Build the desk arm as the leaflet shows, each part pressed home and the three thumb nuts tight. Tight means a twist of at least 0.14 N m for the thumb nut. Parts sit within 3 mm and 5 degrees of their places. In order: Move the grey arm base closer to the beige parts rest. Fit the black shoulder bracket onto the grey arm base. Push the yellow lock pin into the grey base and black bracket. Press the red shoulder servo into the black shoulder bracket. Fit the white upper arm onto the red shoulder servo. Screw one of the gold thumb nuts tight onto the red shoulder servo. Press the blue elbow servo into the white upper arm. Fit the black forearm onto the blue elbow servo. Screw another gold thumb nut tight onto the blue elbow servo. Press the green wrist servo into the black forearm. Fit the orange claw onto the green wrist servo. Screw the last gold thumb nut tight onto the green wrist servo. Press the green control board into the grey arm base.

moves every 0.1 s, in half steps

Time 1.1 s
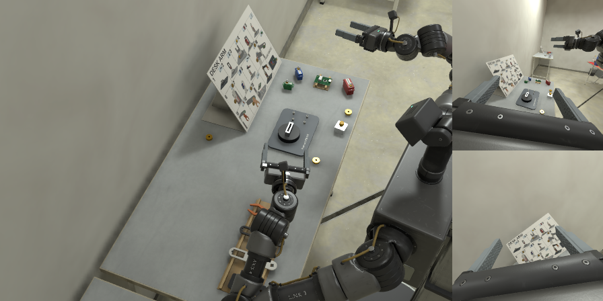C551 R588806628418507556555536576110e695830611 L534826515510507599598515489110e497851400

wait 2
R498502499
R497508500498500499500
R496512499496498499500
R491516499494498498500e494512505
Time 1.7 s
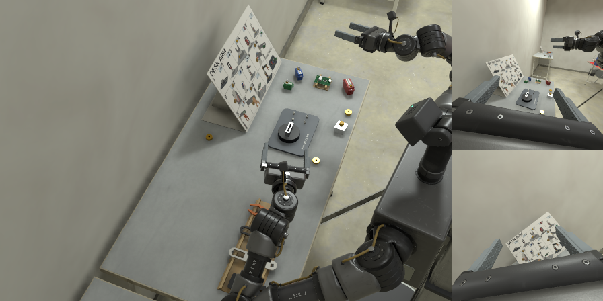C551 R587808628417508556554537575110e695831611 L534826515510507599598515489110e497851400

R490520497494496498500e487512501
R485524497491496499500e488514503
R484530495490496497500e486514505
R480532493491494496500e482516504
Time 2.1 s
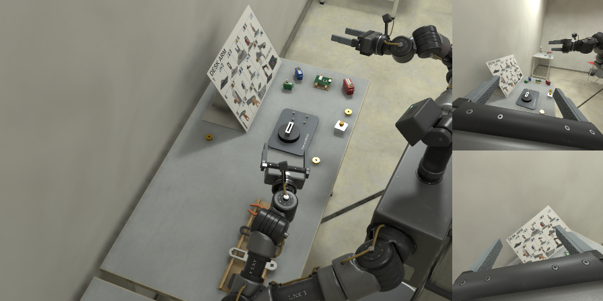C551 R584813627416513553553541574110e692834611 L534826516510507599598515489110e497851400

R475538490489492495500e479518505
R471538486488492496500e478518506
R469540482486490495500e475518507
R465542477488488493500e470518508
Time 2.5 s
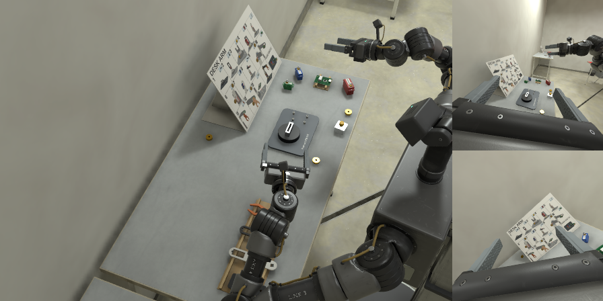C551 R578822624414521546550546574110e688837613 L534826516510507599598515489110e497851400

R460544471488488493500e463518510
R456542468488488493500e460514511
R454542461487484491500e459510512
R453542456488482489500e456506513
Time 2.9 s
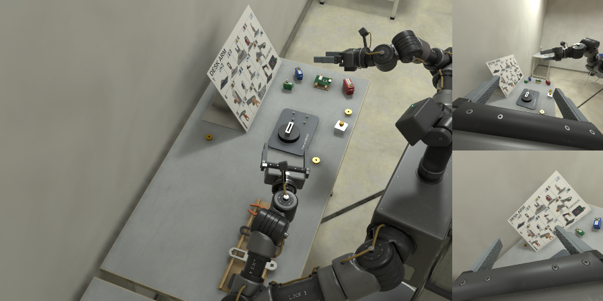C551 R570830619411528537546550574110e679841615 L534826516510507599598515489110e497851400

R451542452488482489500e453502513
R451540449491482489500e449500512
R451540445494482488500e445496512
R455536443496480485500e448486514
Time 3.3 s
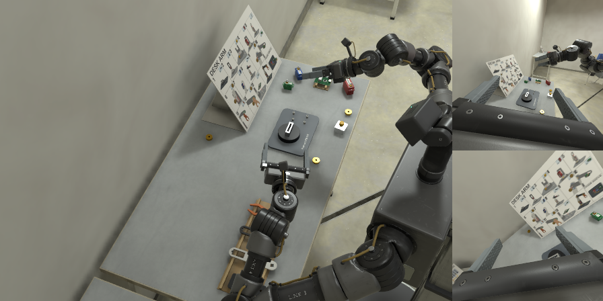C551 R558840607410539520540551576110e668841618 L534826516510507599598515489110e497851400

R458534442497480483500e443480513
R463534446499482484500e446476510
R467534446500482483500e449470509
R473532453504482481500e447464508
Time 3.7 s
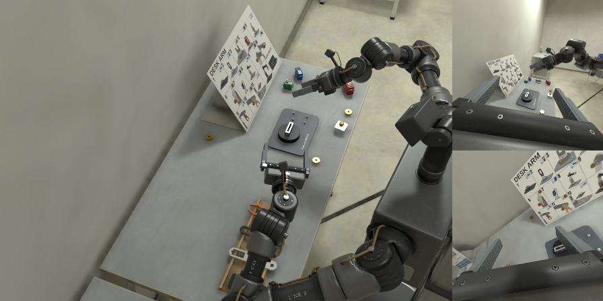C551 R549848594414551507535547581110e655835621 L534826516510507599598515489110e497851400

R478532459507484480500e452458507
R484530464509486481500e455458504
R488528472509488481500e460452503
R494528481510490480500e463450503
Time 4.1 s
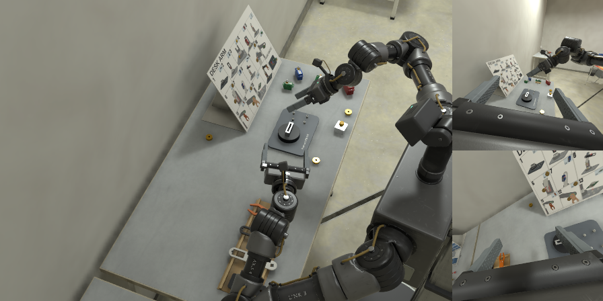C551 R545855587422562502532537587110e645826622 L534826515510507599598515489110e497851400

R500524490511492481500e468448499
R502522497513494482500e468448499
R505518504515496483500e474446496
R509516511515498483500e479448495
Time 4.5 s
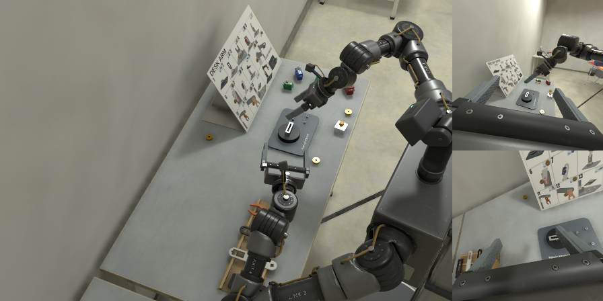C551 R545860586431572505532524592110e639815622 L534826516510507599598515489110e497851400

R511514515515500483500e482450494
R511510518513500485500e483454493
R512508521512502487500e490454493
R514506525511504488500e493460492
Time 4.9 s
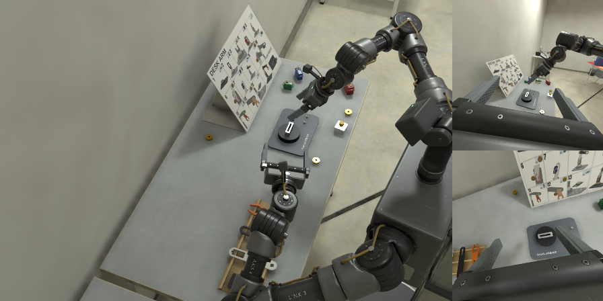C551 R547862590439578513534511593110e636804620 L534826516510507599598515489110e497851400

R513504522510504490500e495466494
R512502521509502491500e493472492
R511500518508502493500e499474494
R509500514506502495500e501478496
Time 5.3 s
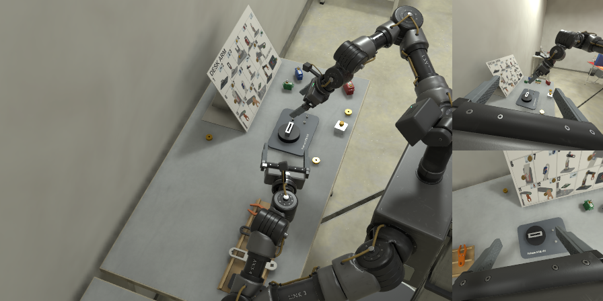C551 R550863595445581519537503593110e635798619 L534826516510507599598515489110e497851400

R507500510504502495500
R502498507502502497500
R500498503
hold
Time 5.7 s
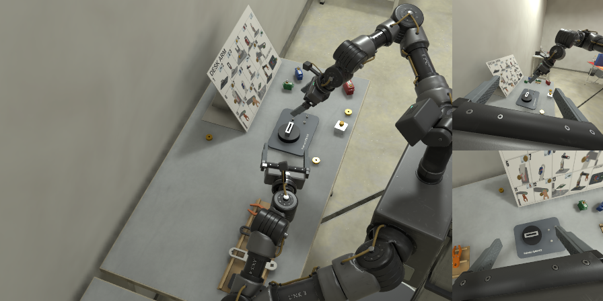C551 R551863596447582522538500593110e634796618 L534826516510507599598515489110e497851400

hold
R504524495500498497462 L492472501498514503500
R506550492499496494500 L483440503495528506500
R509572491499494492500 L478412499493540510500
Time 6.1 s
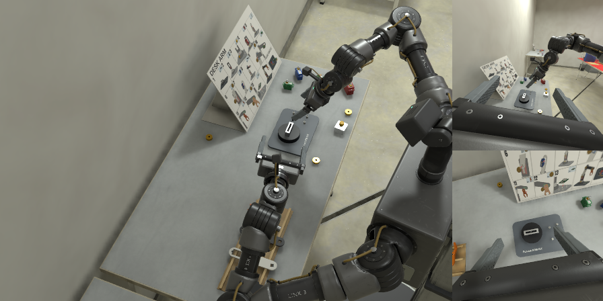C551 R552870595449584520536499593096e633799619 L531818516523510597595518475110e495845399

R510582493499494492500e486542505 L479396495491546513500
R510584497e495544506 L485384484488542513500
R505576504500500503500 L492382474487532511500
R500558507501504508500 L502382464490518507500
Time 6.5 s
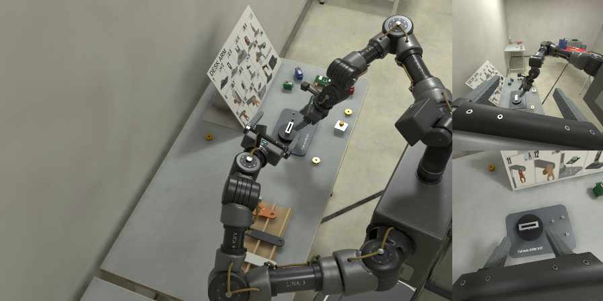C551 R553887595450584519534499594072e632809620 L528792512547521586583522449110e491822404

R494540508502506511500 L507388456494502505500
R492526504501506508500 L510392445500482500500
R493514502 L510400438506466495500
R494504501 L512418437513458489500
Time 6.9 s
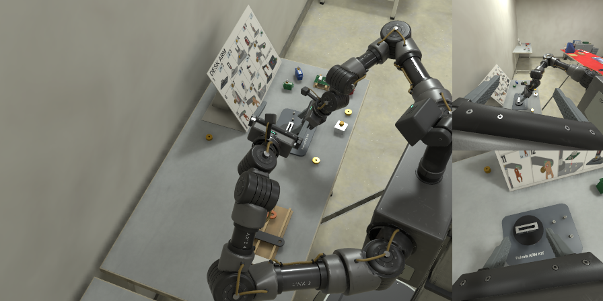C551 R551893596447582522538500593072e632815621 L530770500533519593591521464110e493805397

R497502500 L510436443517456487500
L507456456514464488500
L505470469513474489500
L501486486508486493500
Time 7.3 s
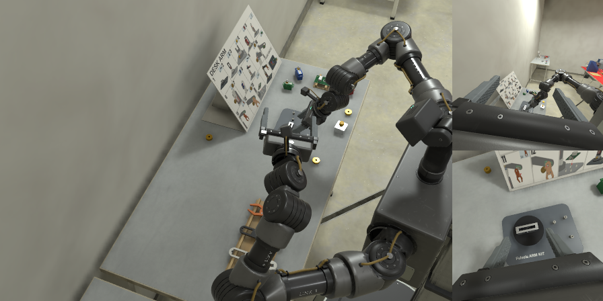C551 R551893596447582522537500593072e632815621 L531761491510507599598516489110e497799387

L498496496
hold
hold
R492512501
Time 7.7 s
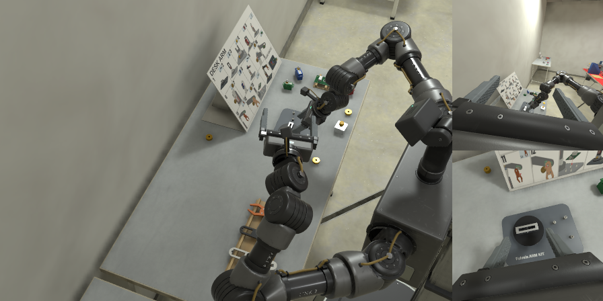C551 R551893596447582522537500593072e632815621 L531761491509507599598515490110e497798386

R484526505
R474538508 L500500500
R473540510
R479532509
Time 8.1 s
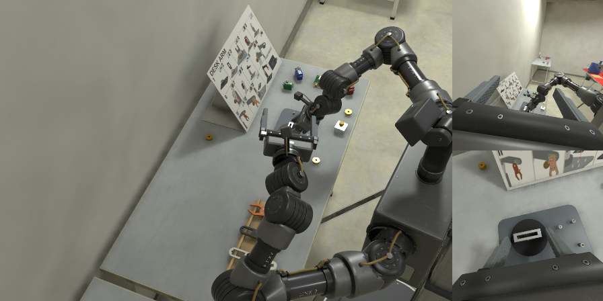C551 R546901598447582522537500593072e629820620 L531761491510507599598515490110e497798386

R486518505
R494508501
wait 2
R500500500500500500460
R500500500500500500460
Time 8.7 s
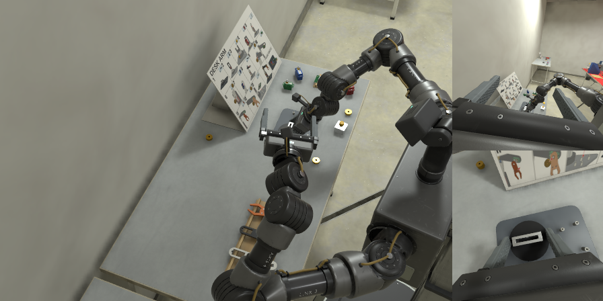C551 R544903599447582522537500593072e628822620 L531761491510507599598515490110e497798386

R501500498500500500460
hold
R500500500500500500460
R500500500500500500490
R500500500500500500490
R500500500500500500490
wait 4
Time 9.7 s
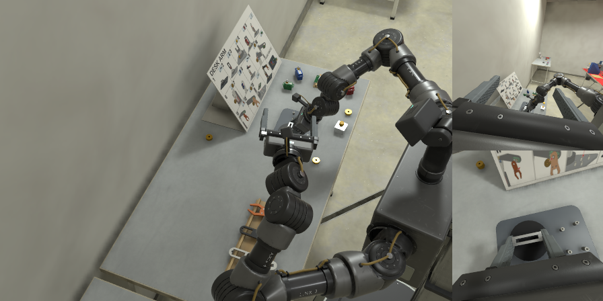C551 R545903599447582522538500593054e628822620 L531761491510507599598515490110e497798386

R500488500
R500474500
R500452500e500464500
R497430498502498501500
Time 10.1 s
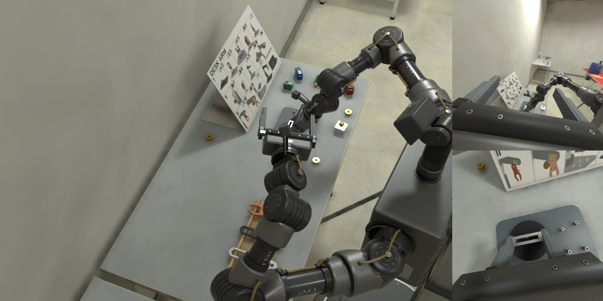C551 R545901599448583520538501593054e628820620 L530761492510507599598515489110e497798386

R483422485506496499500
R468414469510492497500
R439420448511490495500
R416436429510490497500
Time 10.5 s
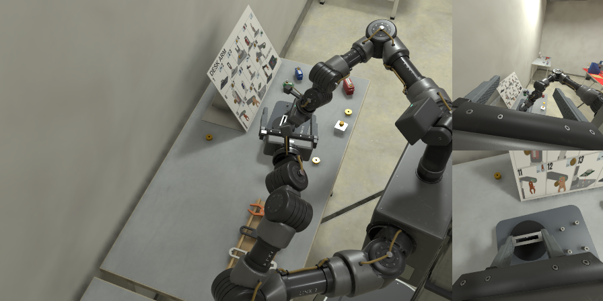C551 R538887594451584521533496594054e618810616 L531761491510507599598515489110e497798386

R404452415508490499500e377466435
R406460412507492498500e383472427
R410468412506494499500e393474419
R412476414504494501500e401482415
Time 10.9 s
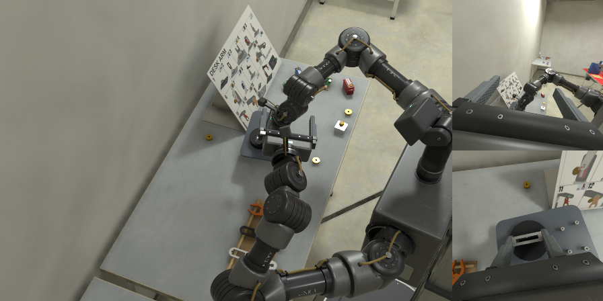C551 R514882574451585520527493596054e593805602 L531761491510507599598515490110e497798386

R410480412e409488411
R412482411503496502500e414498407
R411488408502496501500e422504403
R413492409500496503500e429508401
